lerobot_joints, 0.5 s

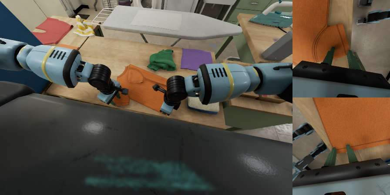R joints 111 21 -113 116 77 -70 24, 366 -56 817, 0 0 -100, 96 -28 0, 32. L joints 117 52 -123 128 72 -65 -27, 363 230 819, 0 0 -100, -96 28 0, 40. Torso joints 431. Base. Head 11 63. Camera 163 12 1320, 45 9 -89, 20 -98 0
{"right_j1.pos": 111.0, "right_j2.pos": 20.6, "right_j3.pos": -112.7, "right_j4.pos": 115.5, "right_j5.pos": 76.9, "right_j6.pos": -70.0, "right_j7.pos": 24.1, "right_grip.pos": 29, "left_j1.pos": 117.5, "left_j2.pos": 51.5, "left_j3.pos": -122.5, "left_j4.pos": 127.9, "left_j5.pos": 72.2, "left_j6.pos": -65.3, "left_j7.pos": -26.6, "left_grip.pos": 36, "t1.pos": 430.6, "forward.pos": 0.0, "left.pos": 0.0, "turn_left.pos": 0.0, "pan.pos": 11.5, "tilt.pos": 62.9}

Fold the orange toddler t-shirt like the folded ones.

{"right_j1.pos": 110.5, "right_j2.pos": 20.4, "right_j3.pos": -113.1, "right_j4.pos": 115.0, "right_j5.pos": 76.1, "right_j6.pos": -69.7, "right_j7.pos": 24.1, "right_grip.pos": 26, "left_j1.pos": 116.7, "left_j2.pos": 51.2, "left_j3.pos": -122.7, "left_j4.pos": 127.3, "left_j5.pos": 71.5, "left_j6.pos": -64.8, "left_j7.pos": -26.4, "left_grip.pos": 33, "t1.pos": 430.3, "forward.pos": -0.1, "left.pos": -0.1, "turn_left.pos": 0.0, "pan.pos": 11.7, "tilt.pos": 62.9}
